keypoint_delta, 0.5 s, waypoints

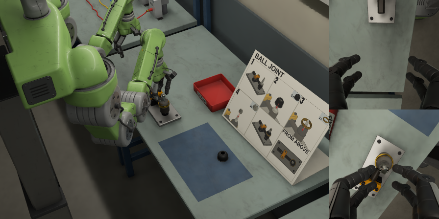R -114 1146 1366, 0 100 0, -56 0 -83, 31, tips 18 -23 147, 18 23 147, -18 23 146, -18 -23 146. L -226 1080 1590, 0 100 -1, -90 0 -43, 90, tips 18 53 146, 18 -53 146, -18 -53 146, -18 53 146. Base. Camera 1260, -5 67 74, 100 8 0

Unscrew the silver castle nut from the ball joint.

R501502499494501496501501505t500504499i500495499m500496500r500504500 L500500500496500498504500501i500500500m500500500r500500500 B500500500
